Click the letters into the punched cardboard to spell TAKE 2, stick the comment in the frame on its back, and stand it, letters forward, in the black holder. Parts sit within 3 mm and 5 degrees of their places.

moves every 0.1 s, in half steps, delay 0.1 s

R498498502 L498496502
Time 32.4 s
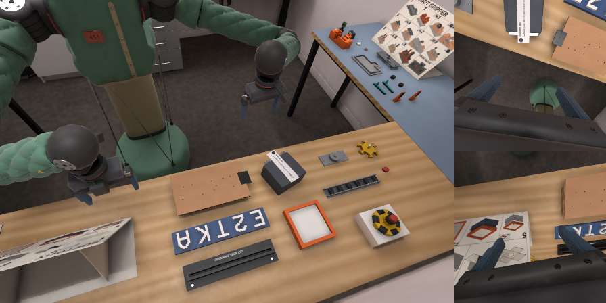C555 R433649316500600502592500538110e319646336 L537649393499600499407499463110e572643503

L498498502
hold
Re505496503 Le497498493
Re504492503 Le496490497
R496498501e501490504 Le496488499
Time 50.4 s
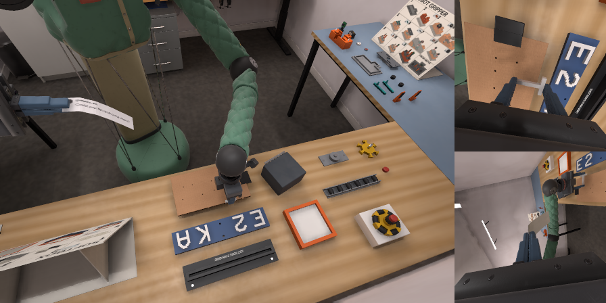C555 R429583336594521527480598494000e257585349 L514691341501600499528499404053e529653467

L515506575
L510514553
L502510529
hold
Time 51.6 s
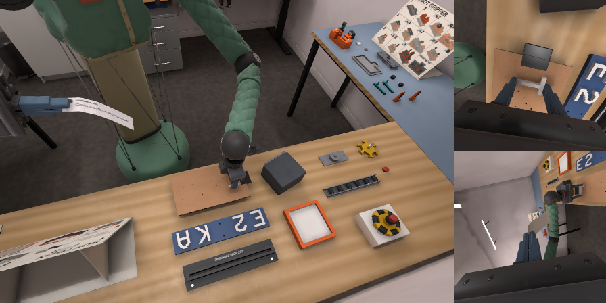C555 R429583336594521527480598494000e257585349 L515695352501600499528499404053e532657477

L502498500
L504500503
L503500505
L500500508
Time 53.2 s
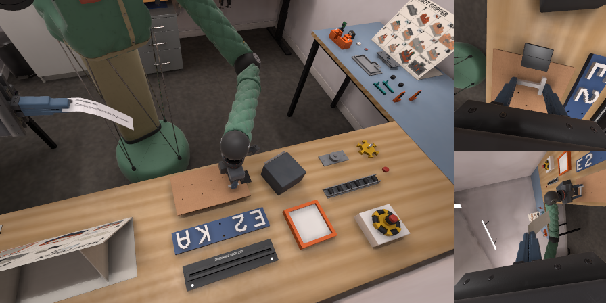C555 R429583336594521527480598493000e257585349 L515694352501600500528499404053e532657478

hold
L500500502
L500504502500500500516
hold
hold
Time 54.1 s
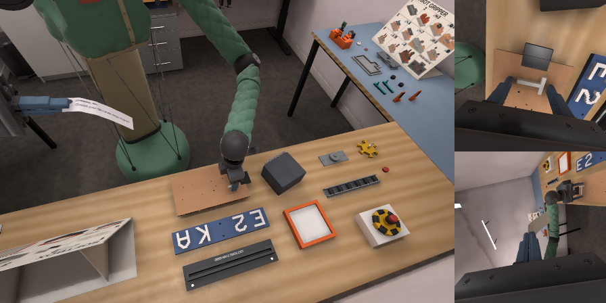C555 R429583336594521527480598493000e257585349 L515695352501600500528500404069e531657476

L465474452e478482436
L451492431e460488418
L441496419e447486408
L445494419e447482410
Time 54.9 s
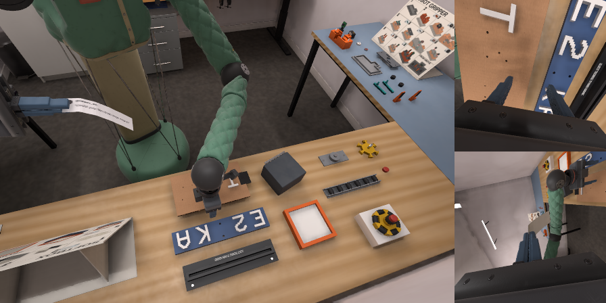C555 R429583336594521527480598493000e257585348 L494691322501600500528500404069e513650445

L446500424
L446502426
L455508440
L471516461
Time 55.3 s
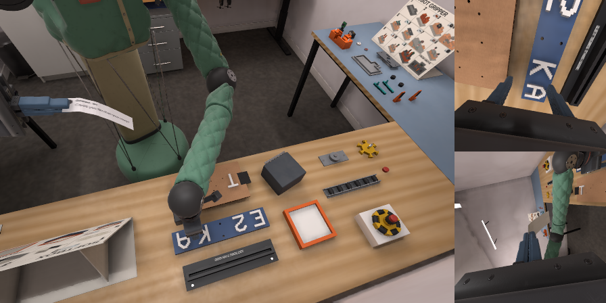C555 R429583336594521527480598494000e257585348 L482692305501600500528500404069e499644430

L485512483
hold
hold
hold
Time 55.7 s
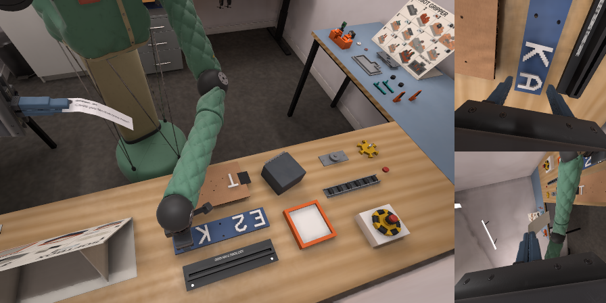C555 R429583336594521527480598493000e257585348 L479695301501600500528500404069e496644428

hold
hold
L500510500e487488483
L500524498
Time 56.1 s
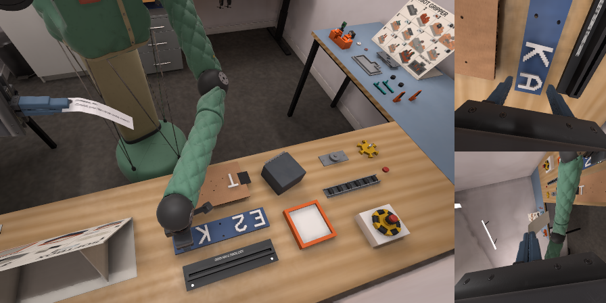C555 R429583336594521527480598494000e257585348 L479695301501600500528499404069e496644428

L500528500
L498526502
L500516502
L499506504
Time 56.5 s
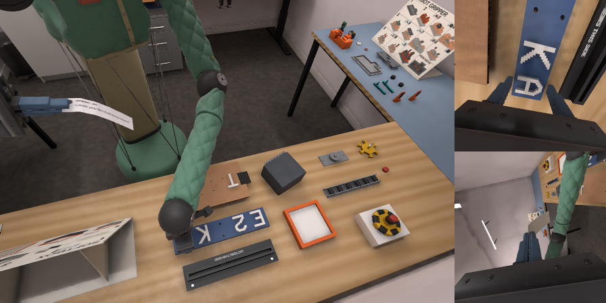C555 R429583336594521527480598494000e257585348 L479702300501600500528500404069e495645428

L499500504
hold
hold
L501496504500500500460
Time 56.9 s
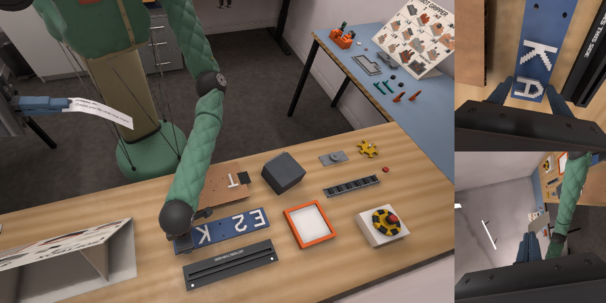C555 R429583336594521527480598494000e257585348 L479702300501600500528499404069e494645428

L499496504500500500460
L500496502498500500460
L500496502498500500460
L501496504500500500490
L499496504500500500490
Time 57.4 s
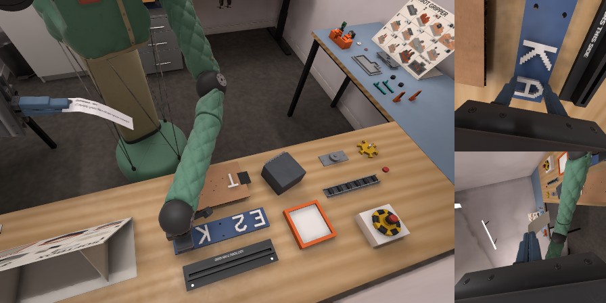C555 R429583336594521527480598494000e257585348 L479702300501600499528499404053e495645428

L500492502500500500490
L502470502
L504446509
L519442537
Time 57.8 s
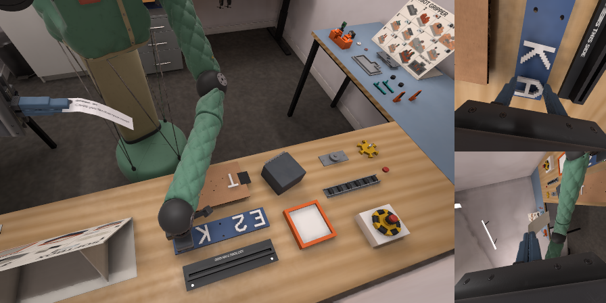C555 R429583336594521527480598494000e257585348 L479697301501600499528499404053e496644428

L536456564e547508538
L549476581e556518554
L550490586e551522559
L547498587e546526563
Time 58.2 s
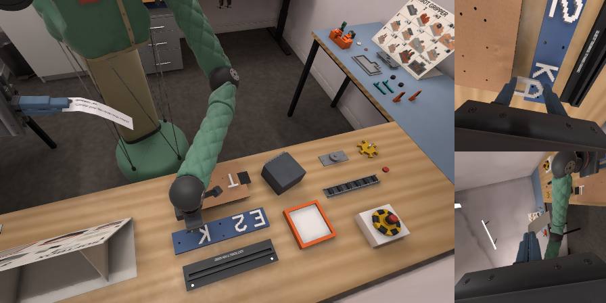C555 R429583337594521527480598493000e257585348 L488691316501600499528498404053e510649442

L546498587e546522565
L544500586
L547498589
L547498589
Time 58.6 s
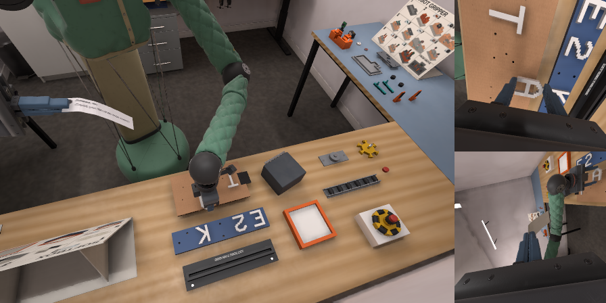C555 R429583336594521527480598494000e257585349 L498691334501600499528499404053e521655459

L548498585
L537508569e528508553
L527514548502498500500e517504534
L513510527
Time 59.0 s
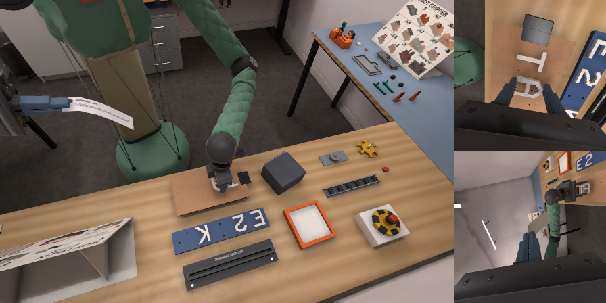C555 R429583337594521527480598493000e257585349 L507693349501600499529499404053e529658473

hold
hold
hold
L500504502
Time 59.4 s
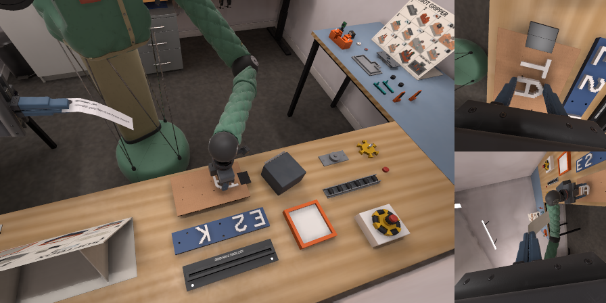C555 R429583336594521527480598494000e257585349 L507693350501600500529500404053e529658474

L500510502498502500500
L498506502
L496500499
L500498500
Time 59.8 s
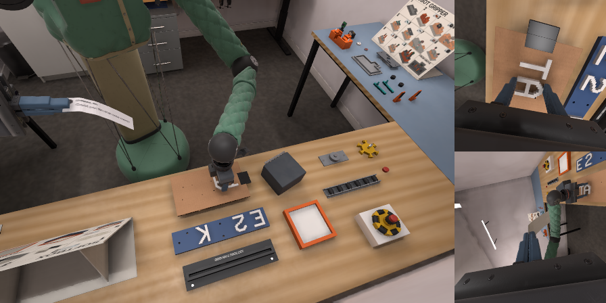C555 R429583336594521527480598493000e257585348 L507695349501600499528499404053e529658474

L504498501
L504498503
L503498507
L500498508
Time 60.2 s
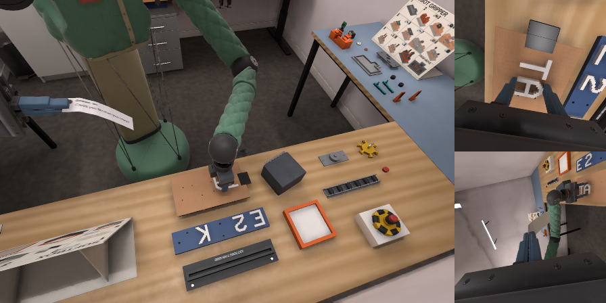C555 R429583336594521527480598494000e257585348 L507695349501600499528499404053e529658474

L496498507
L497504504
L500510500
L500508500
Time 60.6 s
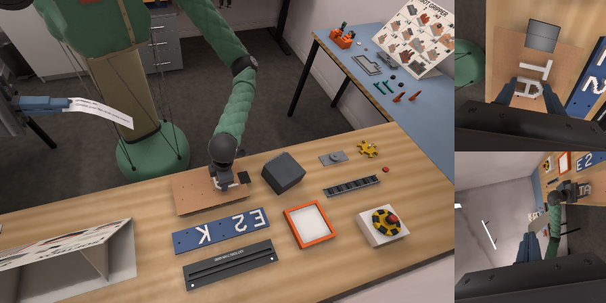C555 R429583336594521527480598493000e257585349 L507696350501600500528499404053e528659474

hold
L500498500
L500490500
L500488502
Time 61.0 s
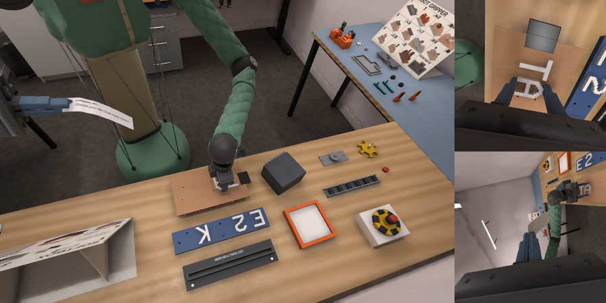C555 R429583336594521527480598494000e257585348 L507696349501600499528499404053e528659474

hold
hold
hold
hold
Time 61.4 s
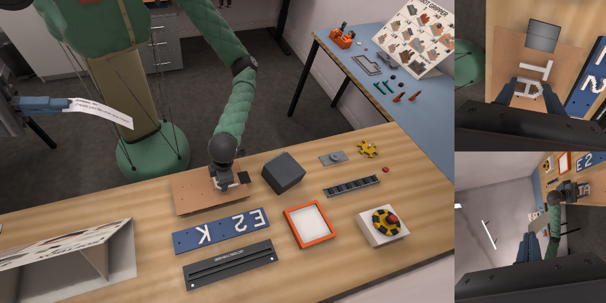C555 R429583336594521527480598493000e257585349 L507695350501600499528499404053e528659474

hold
L500500502
L502502502500500502517
hold
L499498504500500500500
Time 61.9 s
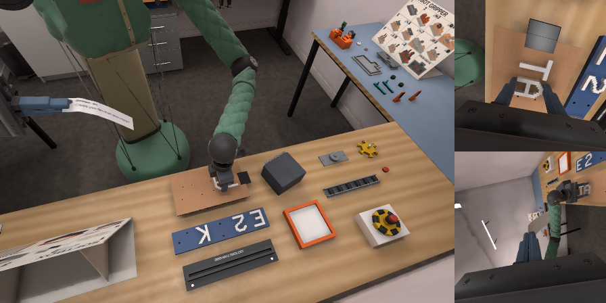C555 R429583336594521527480598494000e257585348 L507696349501600499528499404057e528659474

hold
L500494500
L497478485
L490464467
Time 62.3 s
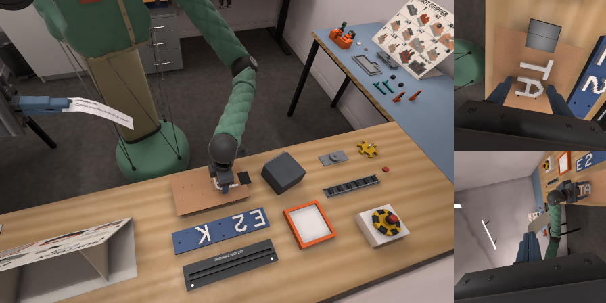C555 R429583336594521527480598493000e257585349 L507694348501600499528499404070e528658472

L483472435e475472423
L477490412e460468404
L473496401e448466395
L470498398e440464394
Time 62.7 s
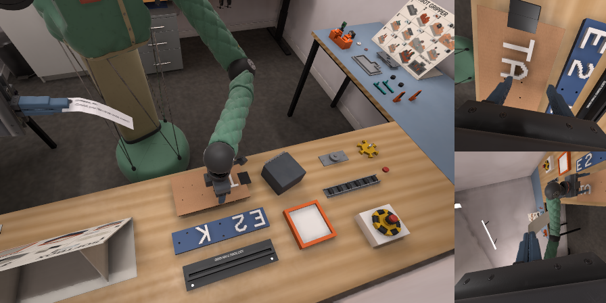C555 R429583336594521527480598494000e257585349 L503691333501600500528500404070e521652455

L470498398e436458393
L473500405
L479508424
L485516446
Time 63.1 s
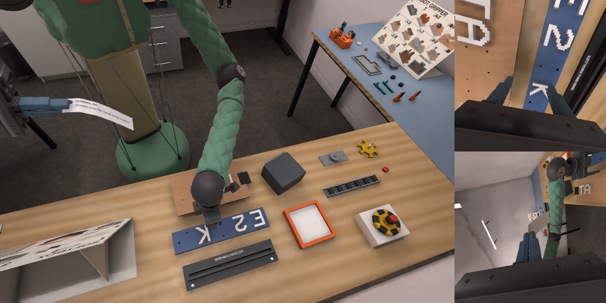C555 R429583336594521527480598494000e257585348 L496692311500600500528500404070e508645437

L495512474
L499502494
hold
hold
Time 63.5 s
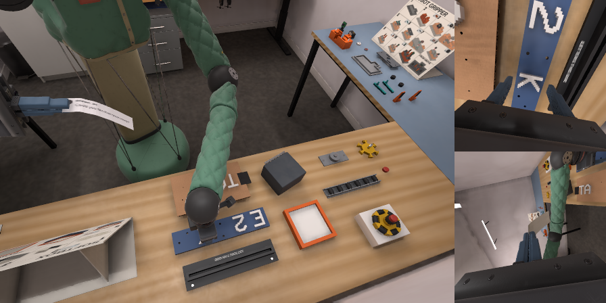C555 R429583336594521527480598493000e257585348 L495694306501600500528500404070e505643434

L500512500
L500526498
L498530500
L498526502
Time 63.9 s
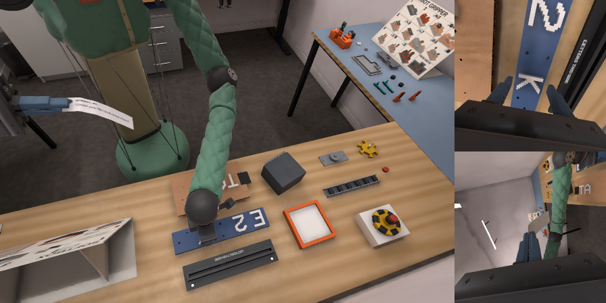C555 R429583336594521527480598494000e257585348 L494699305501600500528499404070e503645433

L499518504
L501508504
hold
hold
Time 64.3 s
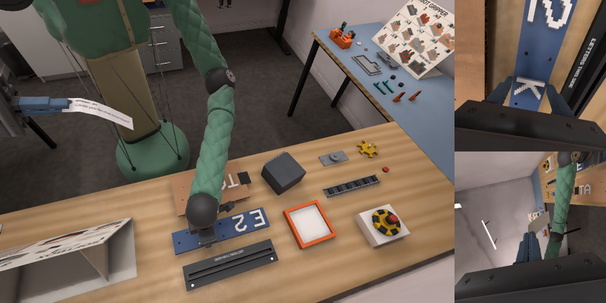C555 R429583336594521527480598494000e257585348 L494702305501600499528499404070e503646433

L500496502500500500460
L500496502500500500460
L500496502500500500460
L500496502500500500460
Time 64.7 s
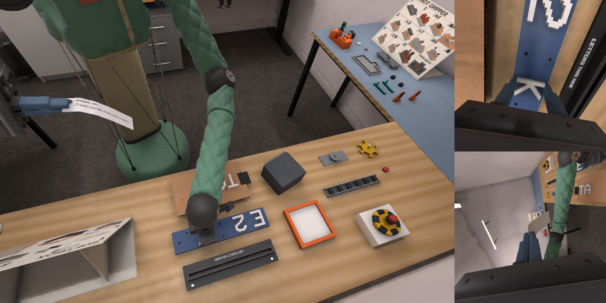C555 R429583336594521527480598494000e257585348 L494702305501600500528499404053e503645433

L499490504500500500490
L499464506498500500490
L499440514498500500490e511480494
L503444547e530498522
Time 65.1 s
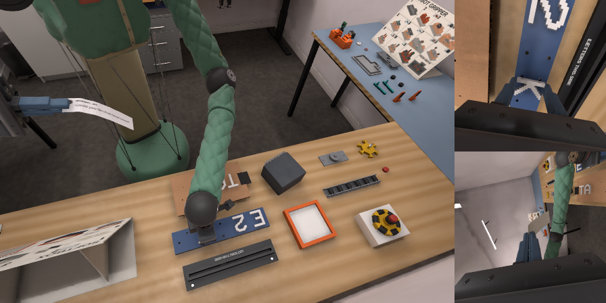C555 R429583336594521527480598494000e257585348 L494696306501600499528499404053e505644434

L507460585e544524554
L509480606e546540573
L507490614e543540578
L503498615e538538581
